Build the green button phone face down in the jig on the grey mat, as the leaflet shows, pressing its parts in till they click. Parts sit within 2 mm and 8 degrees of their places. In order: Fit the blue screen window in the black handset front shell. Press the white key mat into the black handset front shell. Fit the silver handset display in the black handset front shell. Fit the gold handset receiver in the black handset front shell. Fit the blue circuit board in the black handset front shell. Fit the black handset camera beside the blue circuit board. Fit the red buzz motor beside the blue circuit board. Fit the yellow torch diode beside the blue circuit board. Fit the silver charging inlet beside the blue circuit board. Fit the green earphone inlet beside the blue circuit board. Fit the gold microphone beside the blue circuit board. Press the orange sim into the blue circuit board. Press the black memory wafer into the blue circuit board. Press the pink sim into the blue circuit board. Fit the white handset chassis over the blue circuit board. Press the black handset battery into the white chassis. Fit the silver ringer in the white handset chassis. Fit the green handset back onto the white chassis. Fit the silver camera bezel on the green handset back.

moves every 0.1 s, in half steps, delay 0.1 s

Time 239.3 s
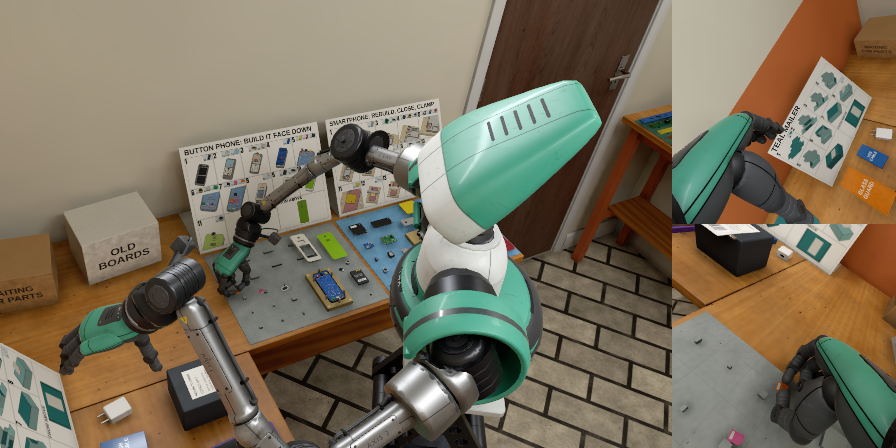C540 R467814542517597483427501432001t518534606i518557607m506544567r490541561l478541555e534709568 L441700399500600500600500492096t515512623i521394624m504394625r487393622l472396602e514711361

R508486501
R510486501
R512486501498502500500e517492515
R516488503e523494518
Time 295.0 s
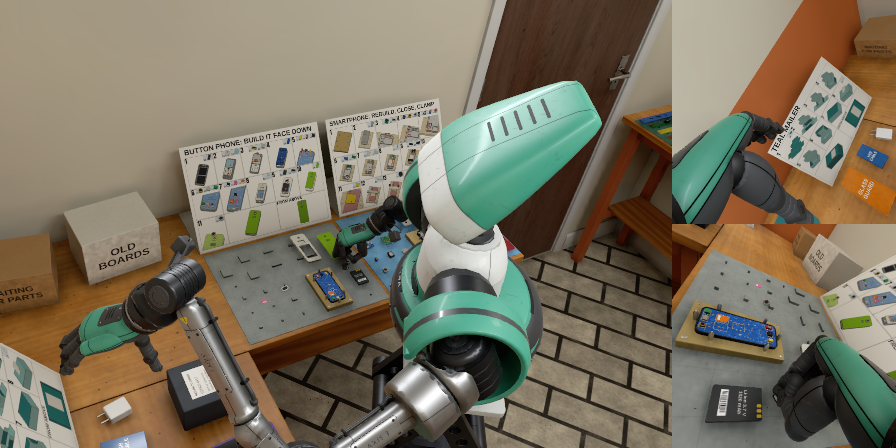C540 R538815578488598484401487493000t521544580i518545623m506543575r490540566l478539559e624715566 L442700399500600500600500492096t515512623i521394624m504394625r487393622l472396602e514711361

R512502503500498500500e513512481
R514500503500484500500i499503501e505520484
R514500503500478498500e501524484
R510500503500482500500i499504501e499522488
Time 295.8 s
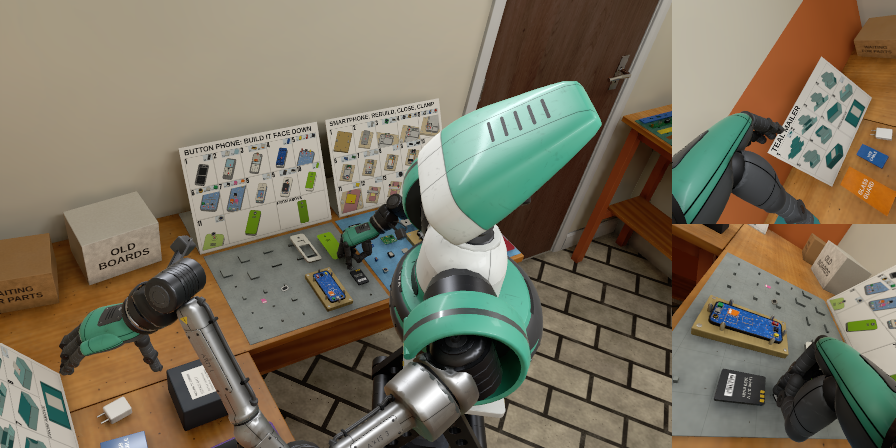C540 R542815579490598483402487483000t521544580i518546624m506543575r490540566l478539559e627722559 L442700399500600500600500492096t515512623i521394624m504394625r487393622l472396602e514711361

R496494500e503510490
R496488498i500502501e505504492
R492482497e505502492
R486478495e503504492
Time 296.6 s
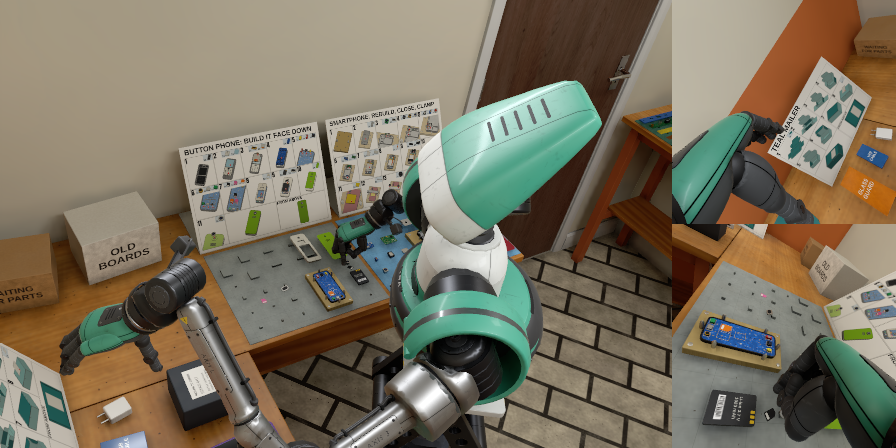C540 R538810577490598483402487483000t521544580i518548625m506543575r490540566l478539559e628725556 L441700399500600500600500492096t515512623i521394624m504394625r487393622l472396602e514711361

hold
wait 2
R500488500500494498500e500498502
R502478500502486494500e498496506
R504480502505476492500e491498511
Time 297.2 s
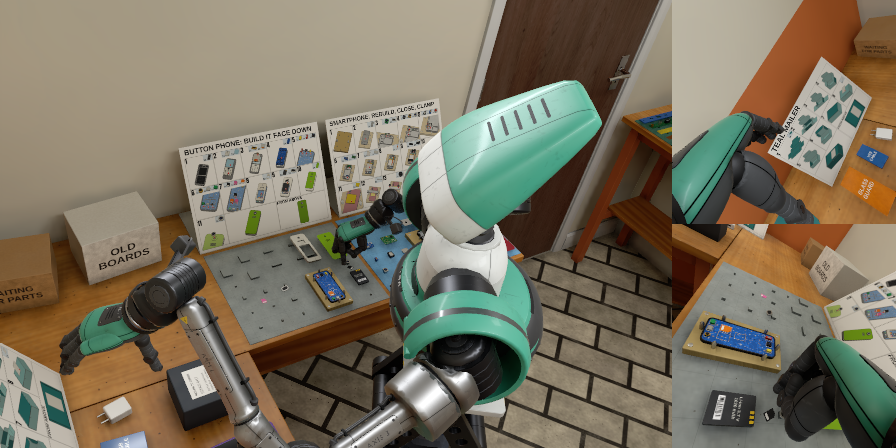C540 R538808577491598483403488481000t521544580i518548625m506543575r490540566l478539559e628724557 L442700399500600500600500492096t515512623i521394624m504394625r487393622l472396602e514711361

R506488502505470490500e485506513
R506494504505468490500e479512512
R506498502505470490500e479514511
R504500502505474490500e481512509
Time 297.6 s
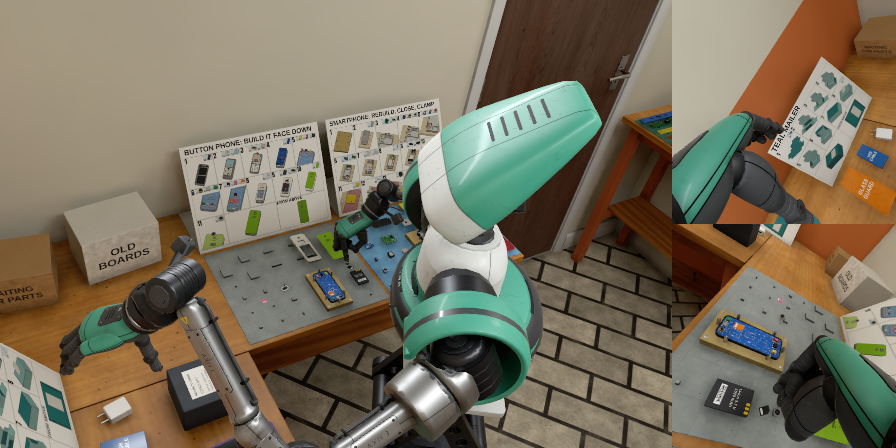C540 R539806578501599486408495461000t521544580i518548625m506543575r490540566l478539559e624726559 L442700399500600500600500492096t515512623i521394624m504394625r487393622l472396602e514711361

R502500500505480492500
R500498500
hold
hold
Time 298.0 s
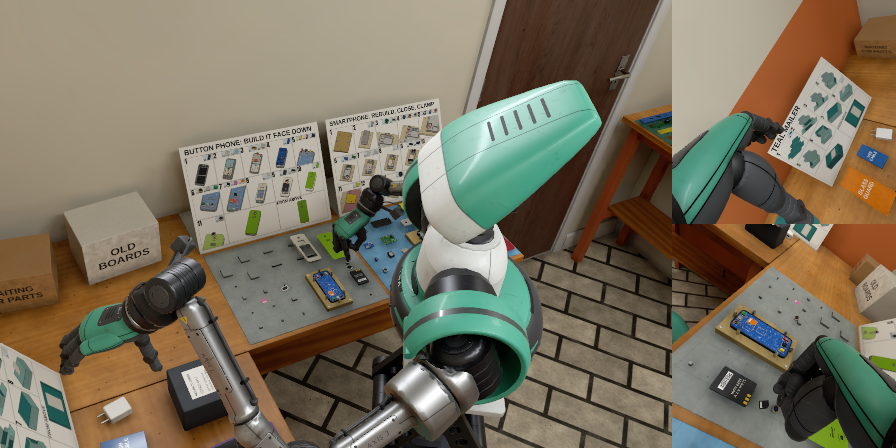C540 R540806578506599489413500450000t521544580i518548625m506543575r490540566l478539559e622726560 L441700399500600500600500492096t515512623i521394624m504394625r487393622l472396602e514711361

Rt500500502i499503501
Rt499498518i498517504
Rt496481538i497534504
Rt495458540i498544500
Rt496448524i500539496l501500500
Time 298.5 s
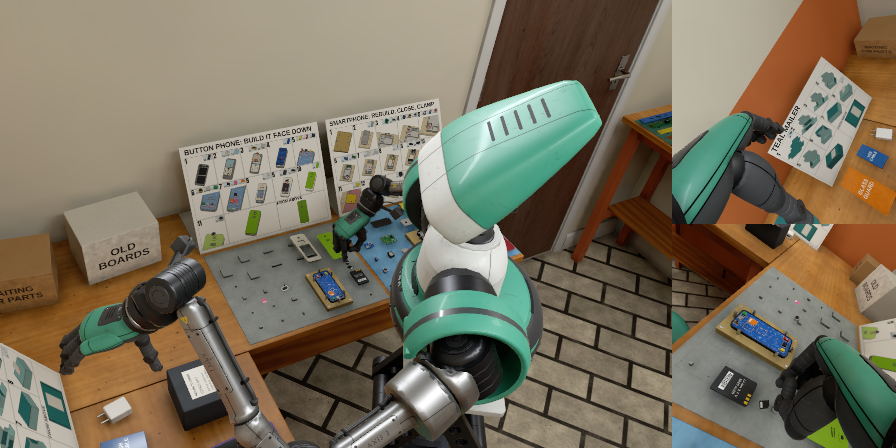C540 R540806578506599489413500450006t519536609i515572629m506543575r490540566l478539559e622726560 L442700399500600500600500492096t515512623i521394624m504394625r487393622l472396602e514711361

Rt498461506i501523496
Rt499482499i500513497
Rt500494499i500510497
Rt500497500
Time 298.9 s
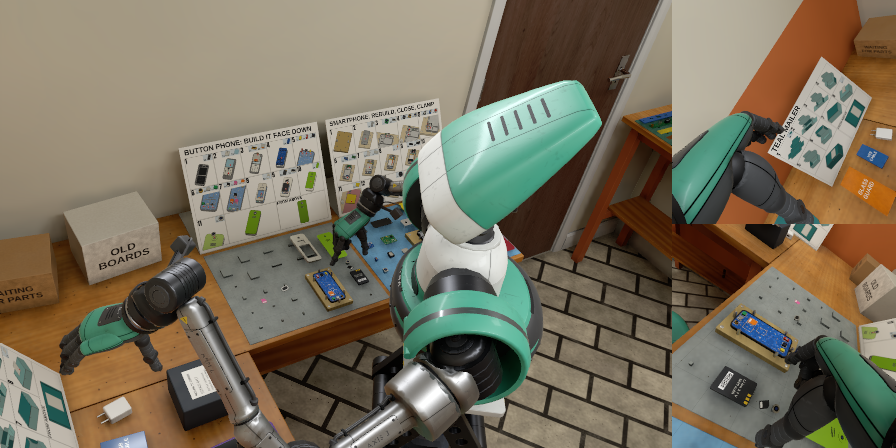C540 R540806578506599489413500451066t515490623i515600626m506543575r490540566l479539559e622726560 L442700399500600500600500492096t515512623i521394624m504394625r487393622l472396602e514711361

Rt500498500
hold
R502502500500498500500t500503501i500496501
R502504500500492500500t500509501i500490501
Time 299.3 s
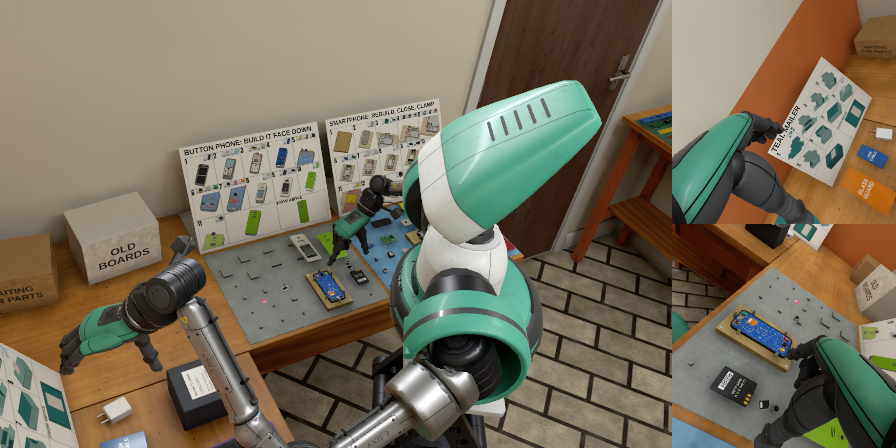C540 R540806578506599489413500451071t516488623i515605624m506543575r490540566l479539559e622726560 L442700399500600500600500492096t515512623i521394624m504394625r487393622l472396602e514711361

R502510500500484502500t500514501i500488501
R506520502500476502500t500513499i500491499
R508526503498472502500t499510495i499490491
R510526503498470500500t499510488i500488484
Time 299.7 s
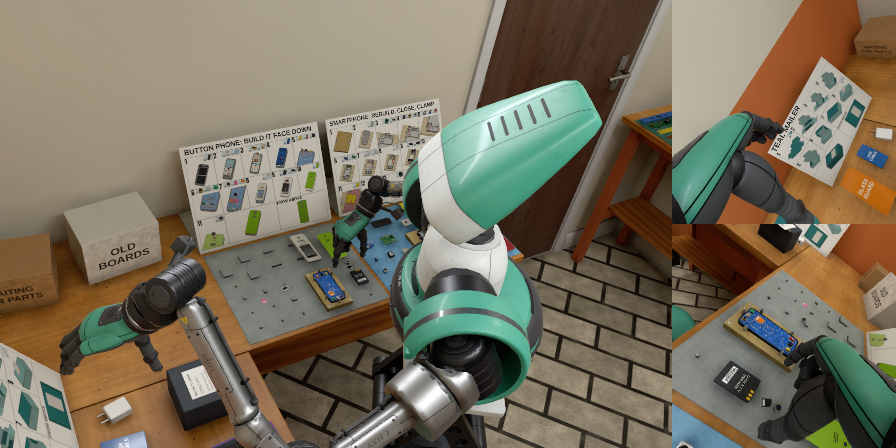C540 R541809579506599489420499440049t516503624i515591625m506543575r490540566l479539559e619728563 L442700399500600500600500492096t515512623i521394624m504394625r487393622l472396602e514711361

R508524505500470500500t500511484i501489484
R506520502500476502500t501510487i502490490
R504518500500482502500t501511493i501490497
Rt501510497i501490499
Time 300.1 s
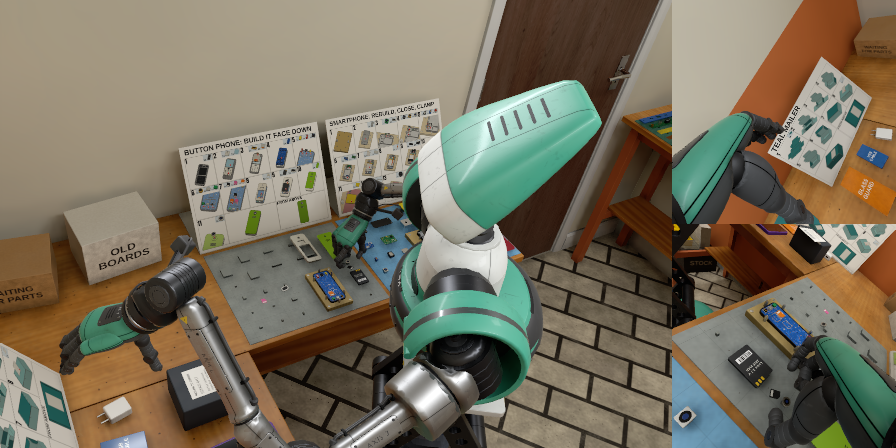C540 R542814579507599490433497426028t516516608i516575608m506543575r490540566l479539559e614729565 L441700399500600500600500492096t515512623i521394624m504394625r487393622l472396602e514711361

Rt501511499i501489500
Rt501508500i501495500
Ri501495500
Rt500504500
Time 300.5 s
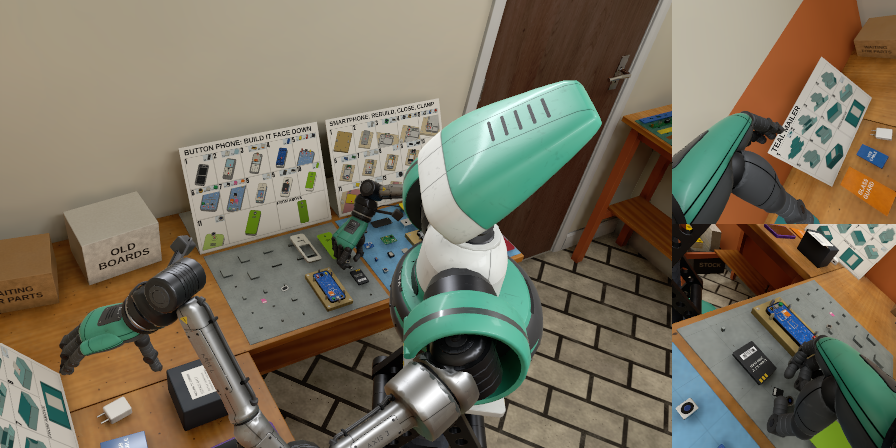C540 R543815579508599490435498424010t517528607i518565608m506543575r490540566l479539559e613729565 L442700399500600500600500492096t515512623i521394624m504394625r487393622l472396602e514711361

Rt500497499i501496499m500501499r500500499
Rt500495500i500499500m500501500r500499500
Rt500501500r500499500
R500502500t500505498i500496498m500500499r500500499l500501499
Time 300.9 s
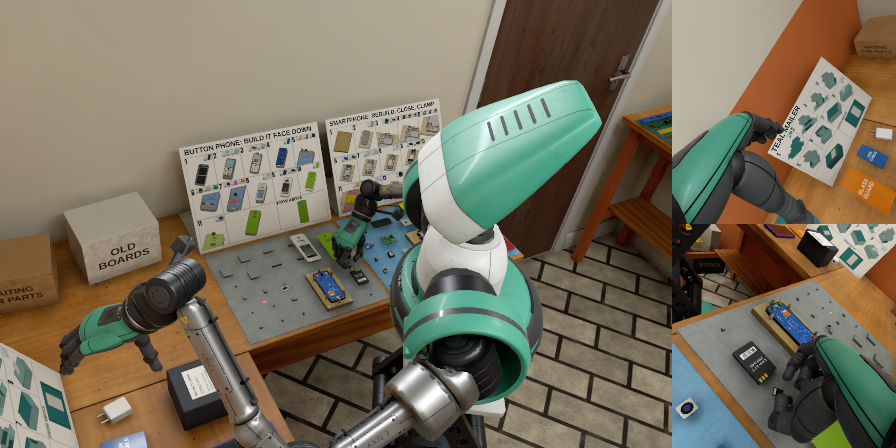C540 R543815579508599490435498424011t517527606i518562608m506544574r490540566l479539559e613729565 L442700399500600500600500492096t515512623i521394624m504394625r487393622l472396602e514711361

R500508502500500498500t500502500i499501500m500499500r500501500l500501500
R500514502502500496500
R500516502t500500501m500500501r500500501
R500516500502500498500e494510496
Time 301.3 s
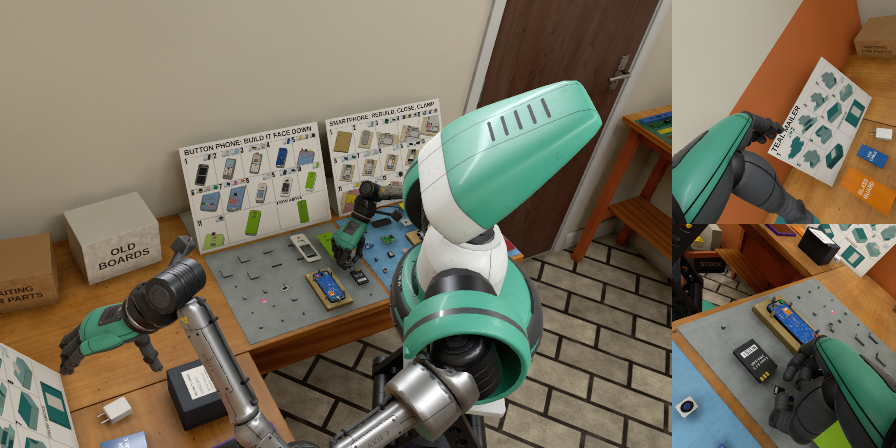C540 R543817579509599491435499424008t517530606i518562608m506543574r490541566l478540559e612730566 L442700399500600500600500492096t515512623i521394624m504394625r487393622l472396602e514711361

R502514500
R502510500
hold
hold
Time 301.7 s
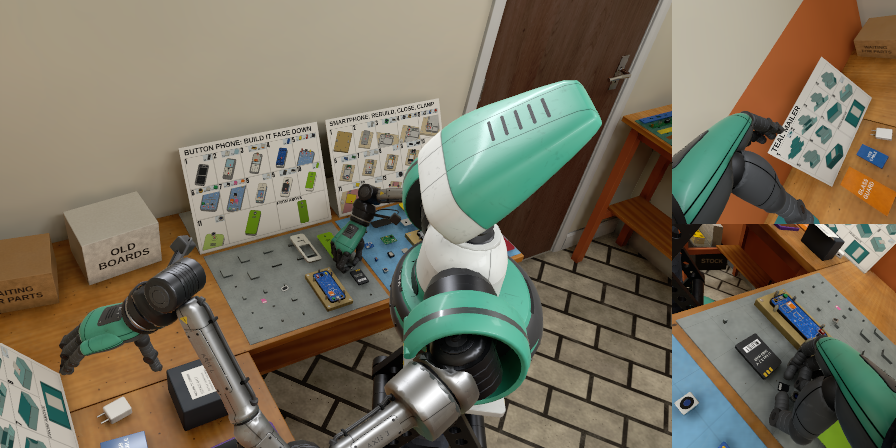C540 R543819579510599492435500424007t517531606i518563607m506543574r490540566l478540559e611731565 L442700399500600500600500492096t515512623i521394624m504394625r487393622l472396602e514711361

Ri500499501
hold
Rt500504501i500497501
Rt500505500i500495500
hold
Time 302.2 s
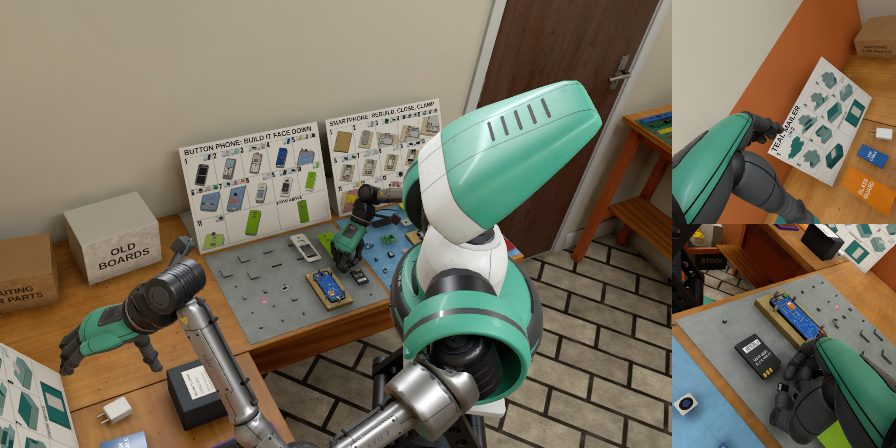C540 R543819579510599492435500424003t517534606i518560608m506543574r490540566l478540559e611731565 L442701399500600500600500492096t515512623i521394624m504394625r487393622l472396602e514711361

Ri500495500
Ri500496500
Rt500497500i500499500
Rt500500499i500498499m500500498r500500498l501500499
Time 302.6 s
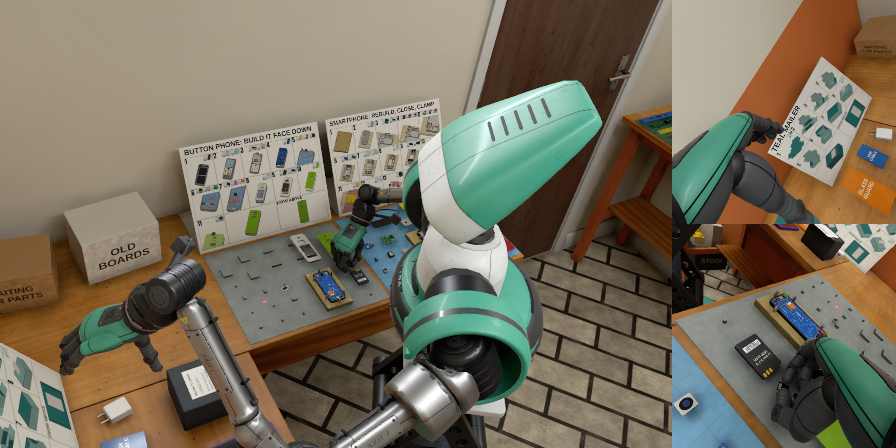C540 R543819579510599492435500424000t517535606i518557608m506543574r490540566l478540559e611731565 L442700399500600500600500492096t515512623i521394624m504394625r487393622l472396602e514711361

Rm500500497r500500497l501500497
Rt500502499i500497499m500500497
Rm500500497r500500497
R502502500m500500497r500500497l500500498
Rm500500497l500500498
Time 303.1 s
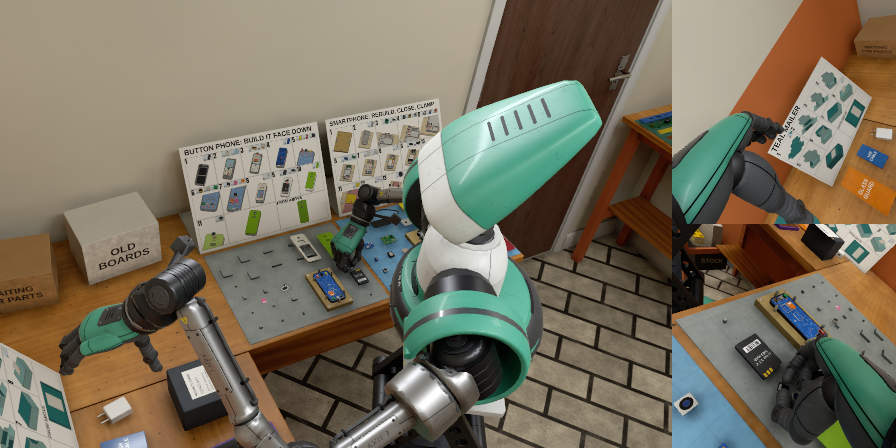C540 R543819579510599492435500424000t517535605i519557607m506543571r490540563l479540556e611731565 L442700399500600500600500492096t515512623i521394624m504394625r487393622l472396602e514711361

R502500500
Rm500500498r500501498l500501498
hold
R500498500
R500494500
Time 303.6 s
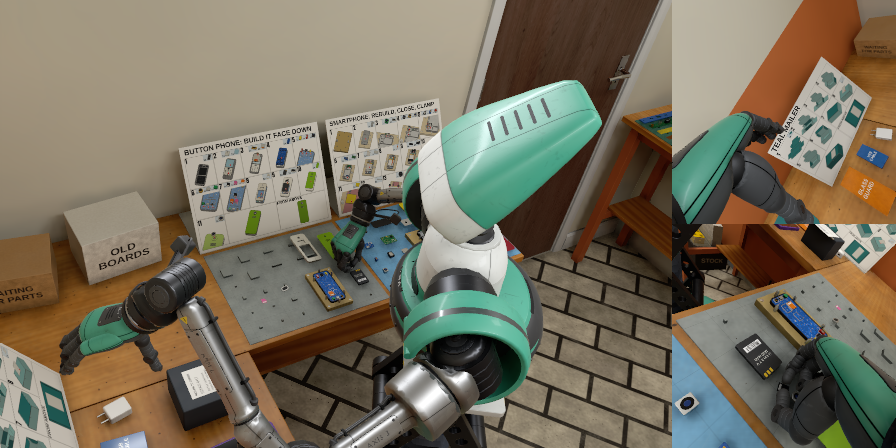C540 R543819579510599492435500424000t517535606i519557607m506543567r490541559l478541553e611731565 L442700399500600500600500492096t515512623i521394624m504394625r487393622l472396602e514711361

R500492500
R500490500
R500488500
R500488500
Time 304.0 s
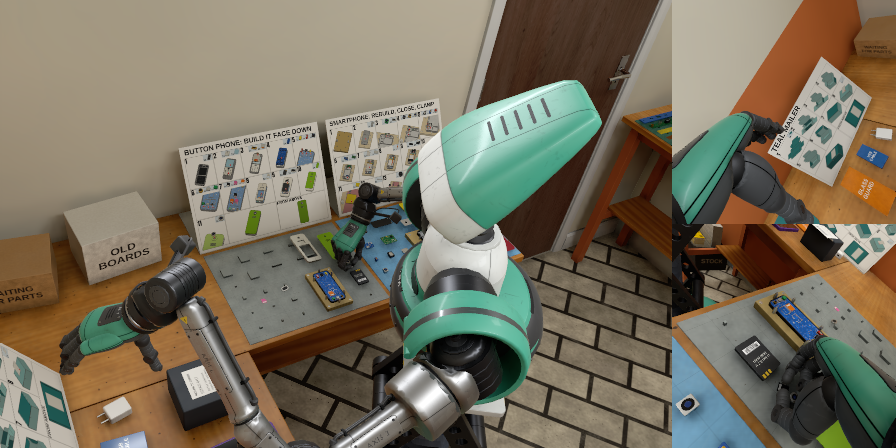C540 R543817579510599492435500424000t517535606i519557607m506543567r490541559l478541553e612730565 L442700399500600500600500492096t515512623i521394624m504394625r487393622l472396602e514711361

R500490500
R500492500
hold
hold
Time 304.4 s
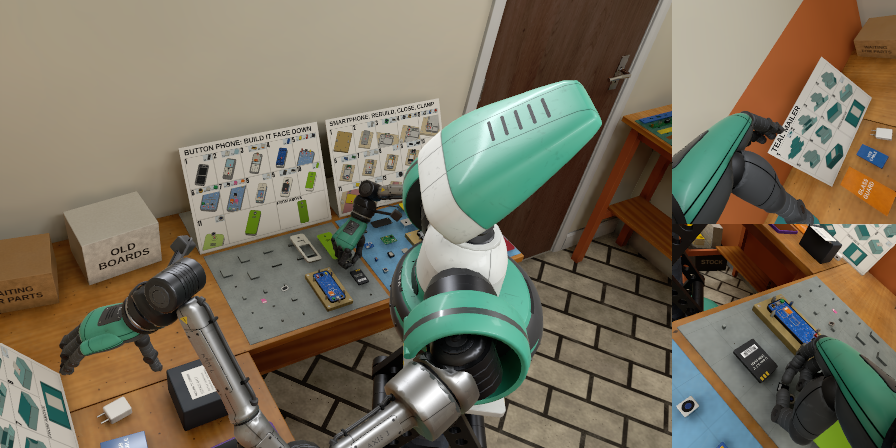C540 R543816579510599492435500424000t517535606i519557607m506543567r490541559l478541553e613729565 L442700399500600500600500492096t515512623i521394624m504394625r487393622l472396602e514711361

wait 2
R498498500
R498496498
R498494496500502500500
R498492494500504500500
R496490494500504500500
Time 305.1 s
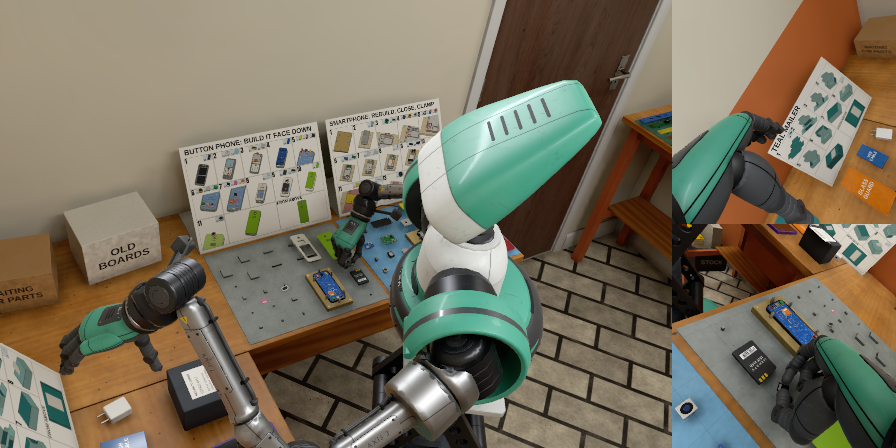C540 R542815579510599492434500425000t517535606i519557607m506543567r490541559l478541553e614729565 L441700399500600500600500492096t515512623i521394624m504394625r487393622l472396602e514711361

R495488492500506500500
R495488490500506500500
R493488487500506500500
R491490485500508500500
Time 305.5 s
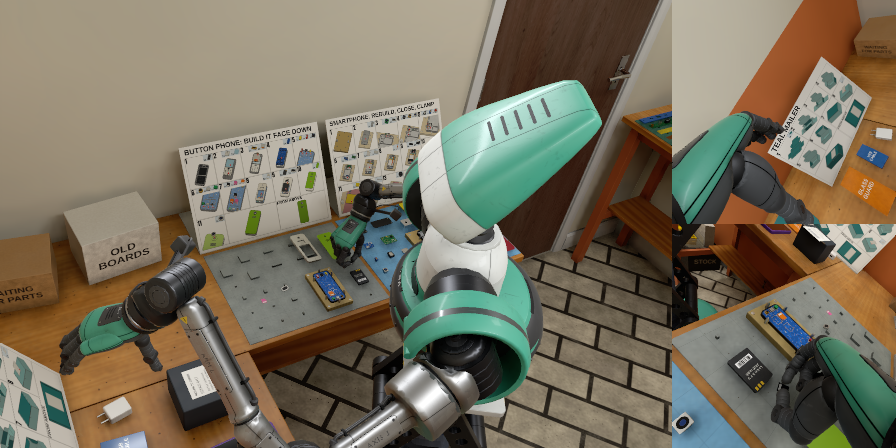C540 R541813577510599491431500427000t517535606i519557607m506543567r490541559l478541553e615728565 L442700399500600500600500492096t515512623i521394624m504394625r487393622l472396602e514711361

R489492481498508500500
R488492477498510500500
R486494475500510500500
R486496475500510500500
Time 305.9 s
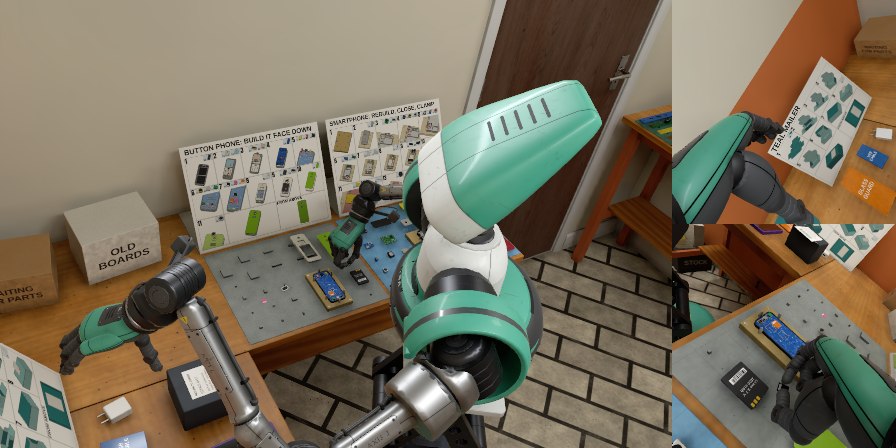C540 R539811573509599490427500432000t517535606i519557607m506543567r490541559l478541553e617728563 L442700399500600500600500492096t515512623i521394624m504394625r487393622l472396602e514711361

R484496473500512502500
R484496471500512502500
R484498471500512500500
R484500471498512500500
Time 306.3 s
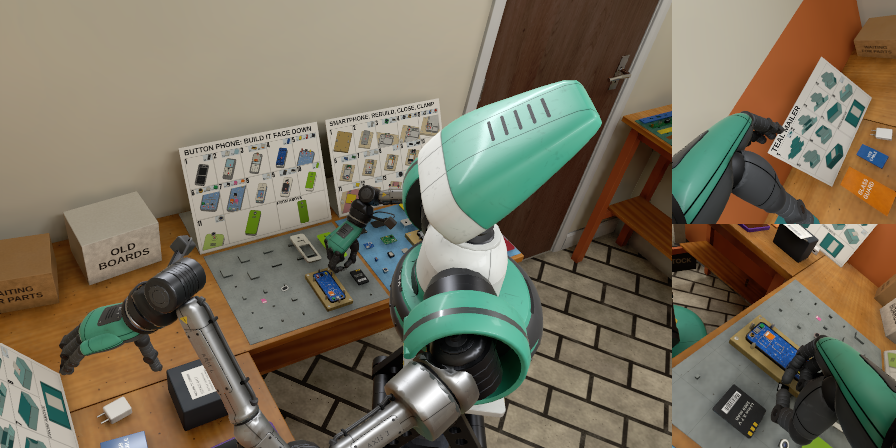C540 R536810567508599490421500438000t517535606i519557607m506543567r490541559l478541553e619728562 L442700399500600500600500492096t515512623i521394624m504394625r487393622l472396602e514711361

R482500471498512500500
R482500473500510502500
R484500475500510500500
R488500475500510500500
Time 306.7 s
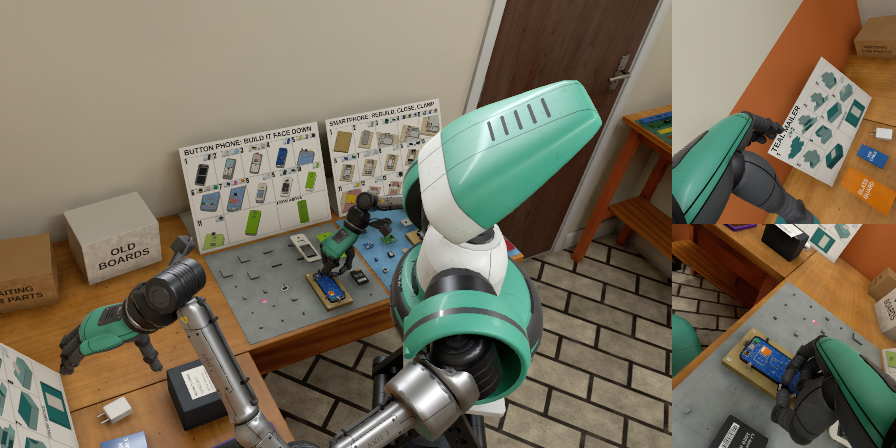C540 R532810561507599488417499444000t517535606i519557607m506543567r490541559l478541553e620729561 L441700399500600500600500492096t515512623i521394624m504394625r487393622l472396602e514711361

R488502477500510500500
R489502479500508502500
R491502483500508500500
R493504487500508500500
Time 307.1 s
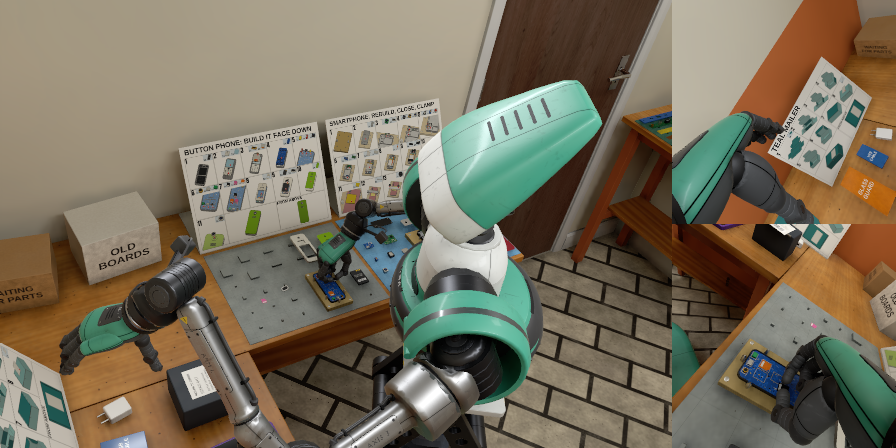C540 R530811557506599488413499450000t517535606i519557607m506543567r490541559l478541553e620730559 L442700399500600500600500492096t515512623i521394624m504394625r487393622l472396602e514711361

R493506487500506500500
R495504490500506500500
R497502492
R498502494500504500500
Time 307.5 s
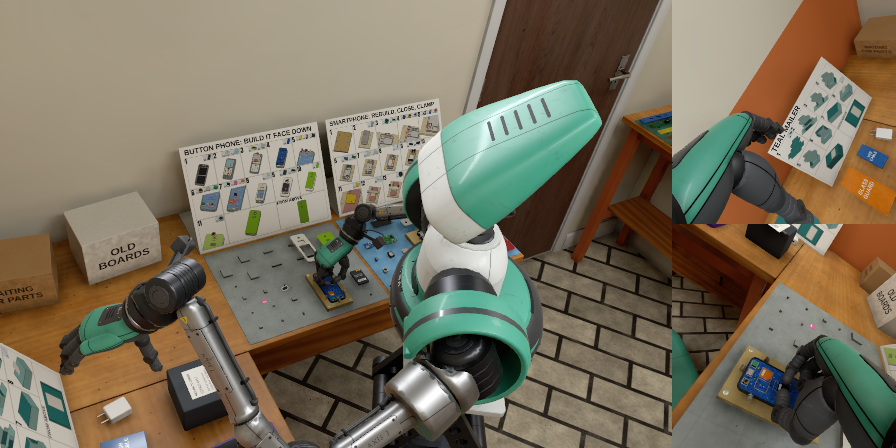C540 R528812554506599487411500454000t517535606i519557607m506543567r490541559l478541553e620731559 L441700399500600500600500492096t515512623i521394624m504394625r487393622l472396602e514711361

R496502496
hold
hold
hold
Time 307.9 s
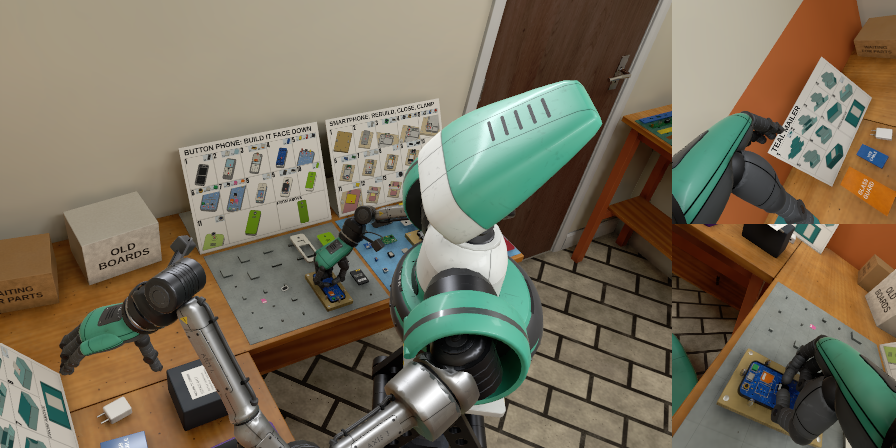C540 R528812554506599487410499455000t517535606i519557607m506543567r490541559l478541553e620731558 L442700399500600500600500492096t515512623i521394624m504394625r487393622l472396602e514711361

R500506502498502502500
R500510502
hold
hold
hold
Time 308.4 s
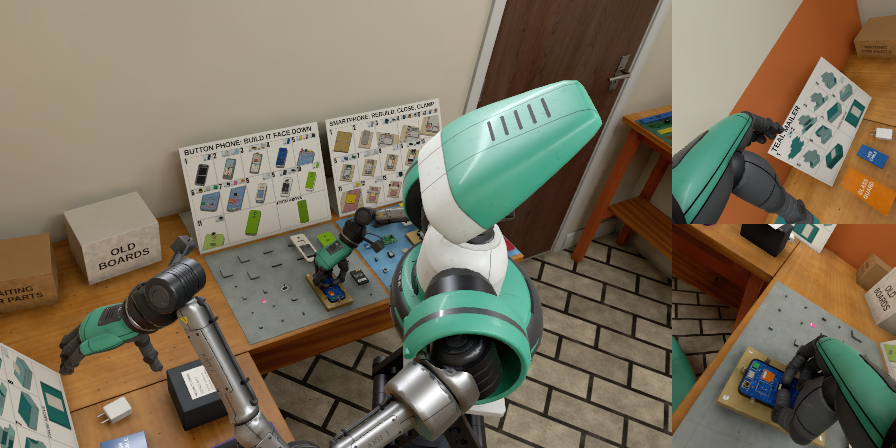C540 R528813554505599486410498456000t517535606i519557607m506543567r490541559l478541553e620732558 L442700399500600500600500492096t515512623i521394624m504394625r487393622l472396602e514711361

R500502500
hold
hold
Rt500502500r500501500
Rt500501500i500499500
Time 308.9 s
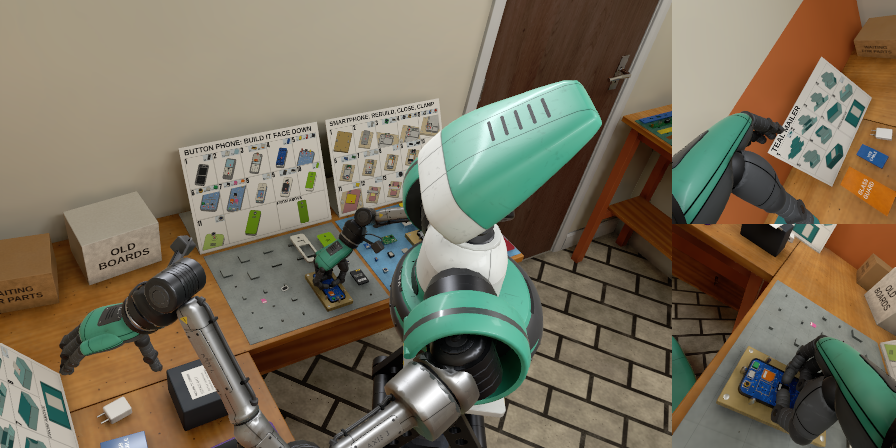C540 R528814554505599486410498456000t517535606i519557607m506543567r490541559l478541553e620732558 L442700399500600500600500492096t515512623i521394624m504394625r487393622l472396602e514711361

R502500500t500499500i500501500r500499500
Ri500502500r500499500
R500500500t500497500i500503500
Ri499505500m500500502r500500502l500500502
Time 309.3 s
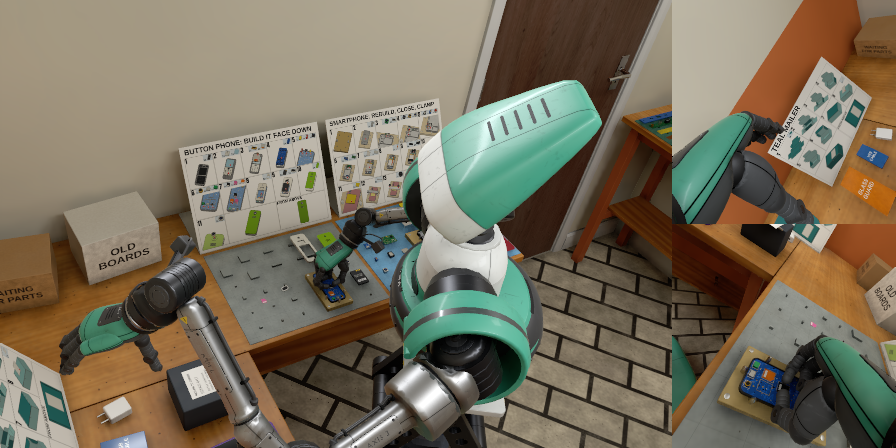C540 R528814554505599486410498456002t517534606i519558607m506543567r490541559l478541553e620732558 L442700399500600500600500492096t515512623i521394624m504394625r487393622l472396602e514711361

Rm500500505r500500504l500500503
Rm500500506r500500504
Rr500500504
R500496500l500500502
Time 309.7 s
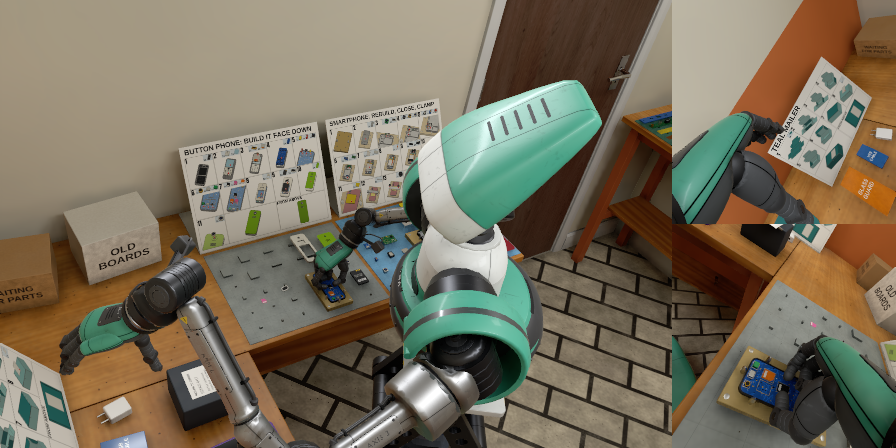C540 R528814554505599486410498456006t517532606i518562608m506543572r490540563l478541556e620732558 L442700399500600500600500492096t515512623i521394624m504394625r487393622l472396602e514711361

R500492500m500500501r500500502
R500486500m500500501
R500484500l500499501
R502488500l501498502
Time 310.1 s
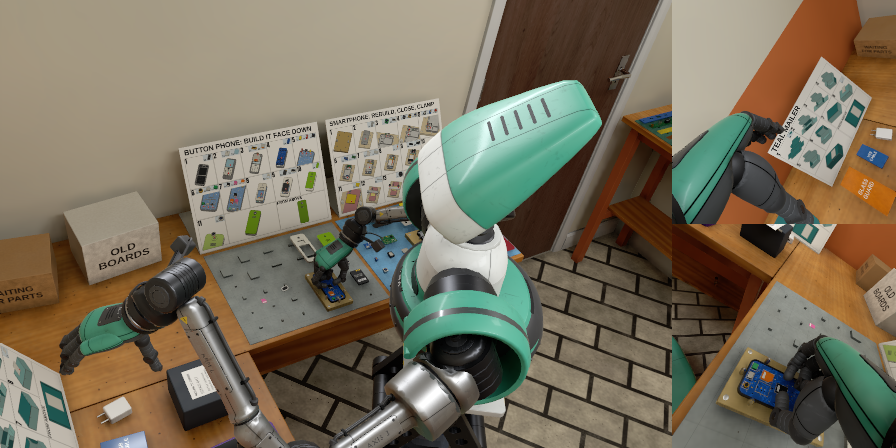C540 R528812554505599486410498456006t517532606i518563608m506543574r490540566l478541558e621731558 L442700399500600500600500492096t515512623i521394624m504394625r487393622l472396602e514711361

Rl501499502
R500498500
hold
R498500500t500502500i500497500
R496502500t500505500i500495500
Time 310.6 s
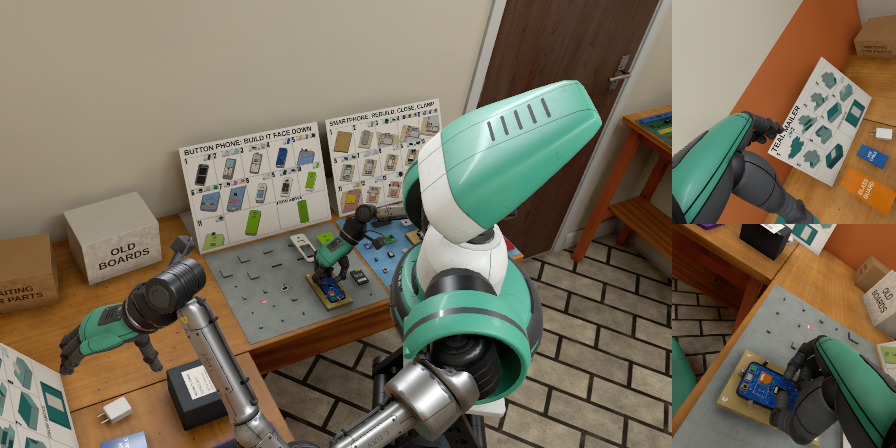C540 R528811554505599486410498456006t517532606i518562608m506543574r490540566l479539560e621731558 L442700399500600500600500492096t515512623i521394624m504394625r487393622l472396602e514711361

R494504500502498502500
R492506501i500497500
R492508501t500499499i500498499
R494508500t501503497i501494497m500500498r500500498l500500498
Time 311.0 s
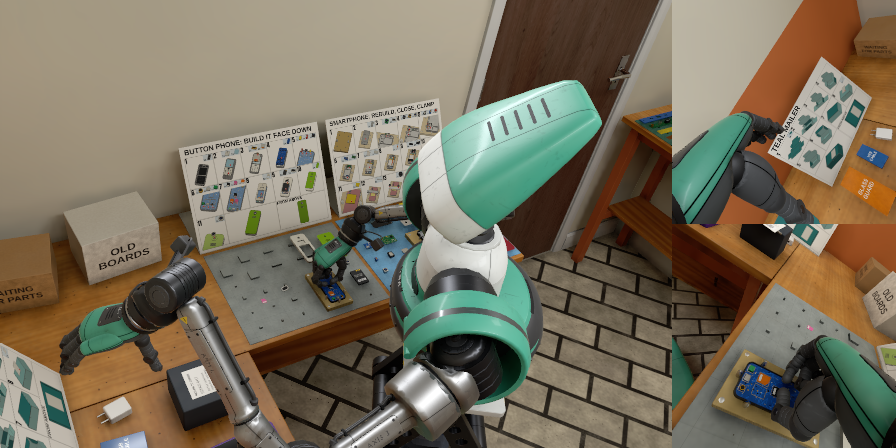C540 R526812554504599487411498455000t517536606i518558608m506543574r490540566l479539560e619732558 L442700399500600500600500492096t515512623i521394624m504394625r487393622l472396602e514711361

R498510500t500500501i500499500m500500501r499500500l500499500
R500508500t501502500i501497499m500501500r500500499l500500499
R502506500t500499502i500503502m500501502r500500501l500500501
R502502500500502502500r500500501
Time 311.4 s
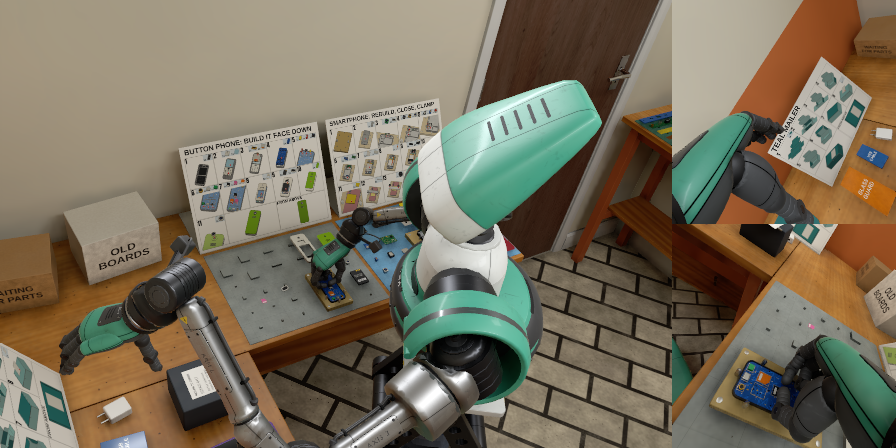C540 R526814554504599487411498455000t518537606i519555607m506544574r490540565l479539559e619733558 L442700399500600500600500492096t515512623i521394624m504394625r487393622l472396602e514711361

R502502500500504502500i499502501
R502500500500504500500
hold
R500500500
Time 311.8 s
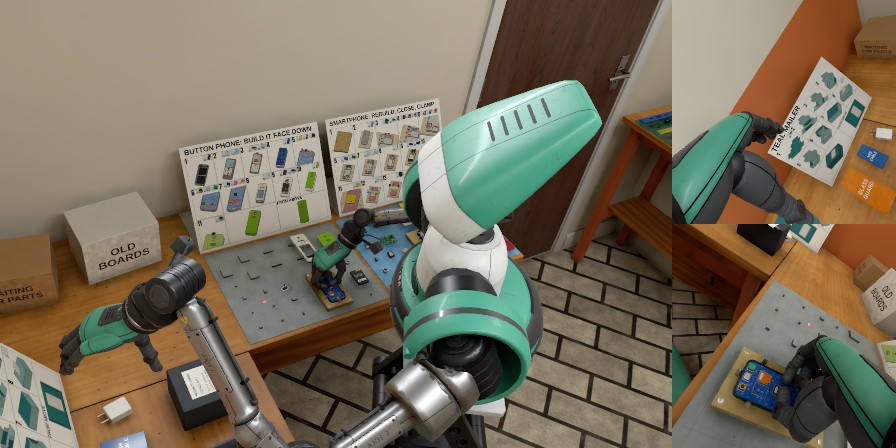C540 R526814554503599487410497457000t518537606i518557608m506544575r490540566l479539560e619733558 L442700399500600500600500492096t515512623i521394624m504394625r487393622l472396602e514711361

Rt499499501
R498500500
hold
R500502498
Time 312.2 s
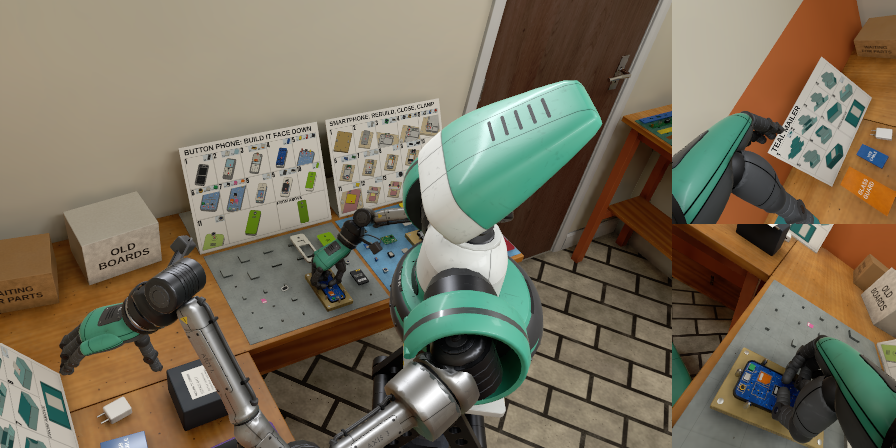C540 R526814554503599487410497457000t517537606i518557608m506544575r490540566l479539560e619733558 L442700399500600500600500492096t515512623i521394624m504394625r487393622l472396602e514711361

Rt500499501
R502502500
hold
hold
R500504500t500498501
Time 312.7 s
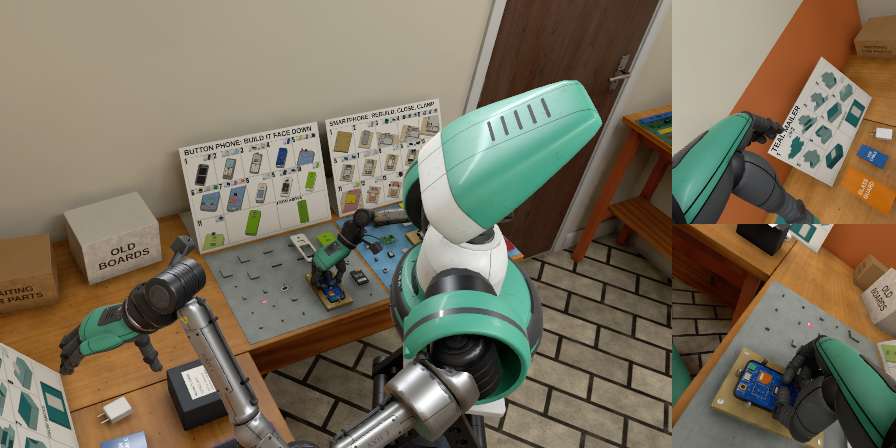C540 R526814554503599487410497457000t517537606i518557608m506544575r490540566l479539560e619733558 L442700399500600500600500492096t515512623i521394624m504394625r487393622l472396602e514711361

R500506500
R500506500
hold
Rt500498502
R502500500
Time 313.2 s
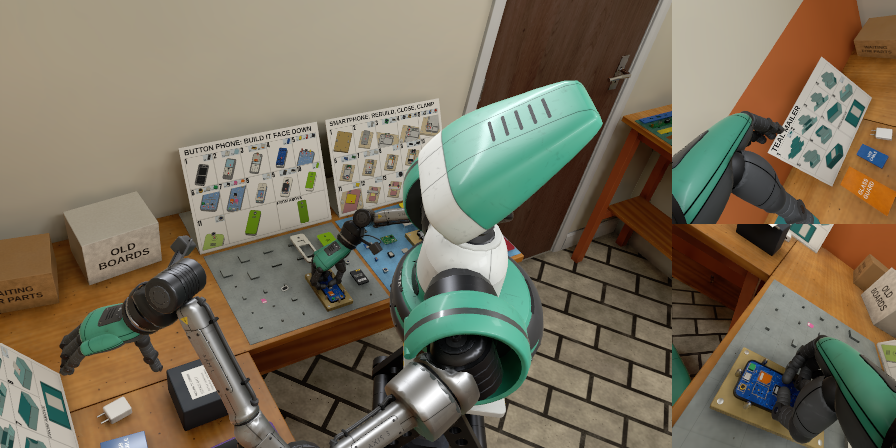C540 R526814554503599487410497457000t518537606i518557608m506544575r490540566l479539560e619733558 L442700399500600500600500492096t515512623i521394624m504394625r487393622l472396602e514711361

R502492500t500494502i499504500
R500488500t500489501i499510500
R500484500t500487502i499510500
R500482500t500493501
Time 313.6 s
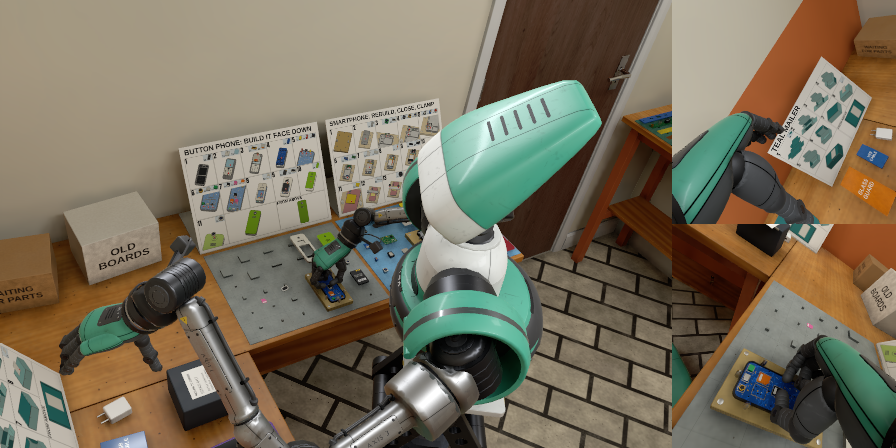C540 R526813554503599487410497457009t517529607i518563608m506544575r490540566l479539560e620732558 L441700399500600500600500492096t515512623i521394624m504394625r487393622l472396602e514711361

R500482500t500499499
R500488500
hold
hold
